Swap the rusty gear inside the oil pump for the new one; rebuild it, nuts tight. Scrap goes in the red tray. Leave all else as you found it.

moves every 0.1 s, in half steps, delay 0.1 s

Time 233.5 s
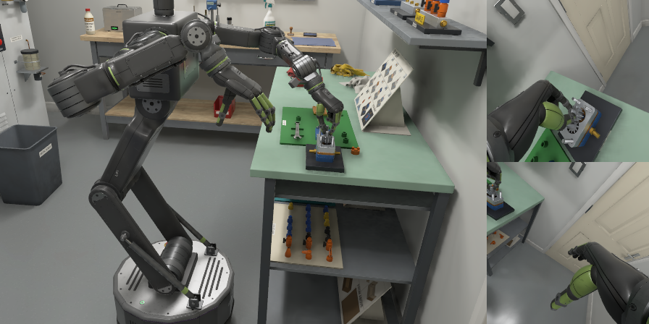C526 R501587476500600500599500487096t515488623i521606624m504606625r487607622l472604602e408568469 L572627566504600497419505559001t515464624i516443625m507455562r490457556l478458551e528571657

hold
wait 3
L498502501
L498506501502498499500
L498508501
L498504501500500500500
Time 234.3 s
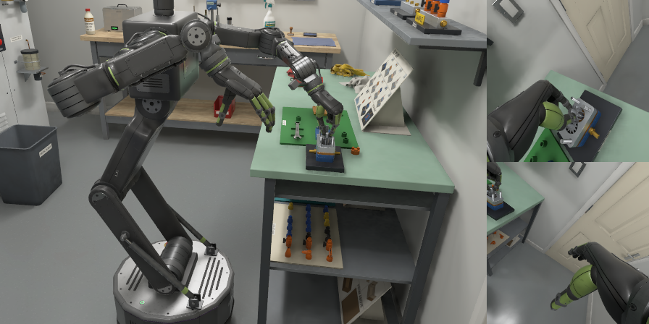C526 R501587476500600500599500487096t515488623i521606624m504606625r487607622l472604602e408568469 L572629566504600498419505558001t515464624i516443625m507455562r490457556l478458551e528572656

L497502503
L498500504
hold
hold
hold
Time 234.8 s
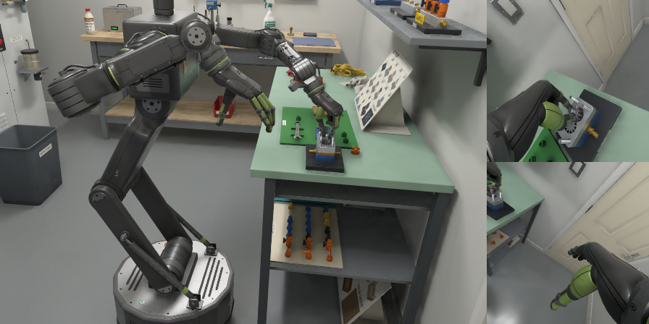C526 R501587476500600500599500487096t515488623i521606624m504606625r487607622l472604602e408568469 L572630566504600497419505558001t515464624i516443625m507455562r490457556l478458551e528573656

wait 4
L497502503
L497508503
L498512501
L498510501
L497510503
L497508503
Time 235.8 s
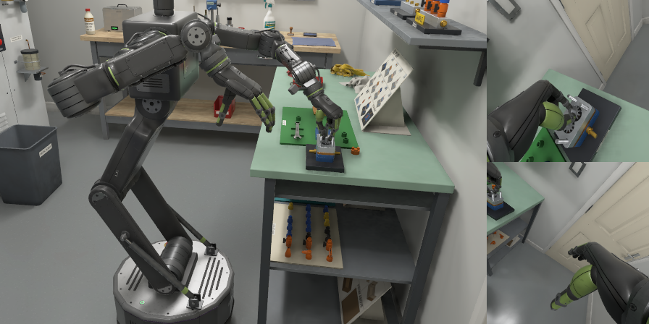C526 R501587476500600500599500487096t515488623i521606624m504606625r487607622l472604602e408568469 L572633566504600497419505558001t515464624i516443625m507455562r490457556l478458551e528575656

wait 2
R498498501
hold
L500502503t501490497i502510497
Lt500497499i500503499
Lt500501500i500499500
Lt500503500i499497500
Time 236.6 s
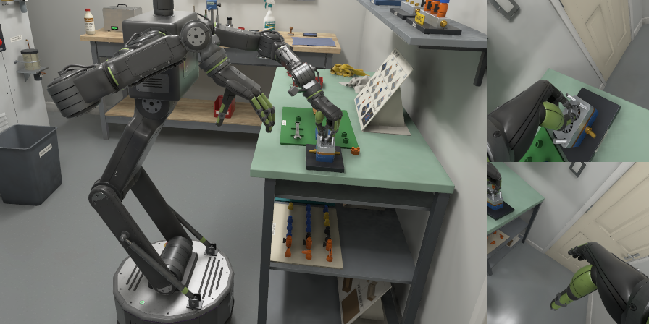C526 R501587476500600500599500487096t515488623i521606624m504606625r487607622l472604602e408568469 L572634566504600497419505558002t515465624i516442626m507455562r490457556l478458551e528575656

Lt500505500i499495500
Lt500508500i499491500m500501505r500501502l501502502
L497496503t500508500i499494500m500501504r500502506l501503503
Li500497500m499501507r500501504l500502505
Lt500506500m499500503
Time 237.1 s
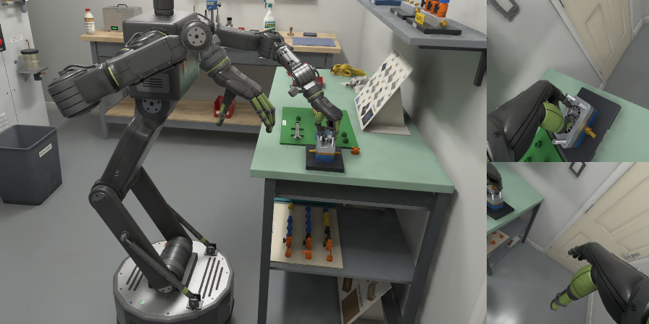C526 R501587476500600500599500487096t515488623i521606624m504606625r487607622l472604602e408568469 L572634566504600497419505558011t515470624i515434626m507456566r490459559l479460553e528575656

Lm500502505r500500502l501500503
Lm500501504l501500502
Lt500500501r500500502
Lt500498501r500500503l500500502
Lt500497500m500499502r500500503
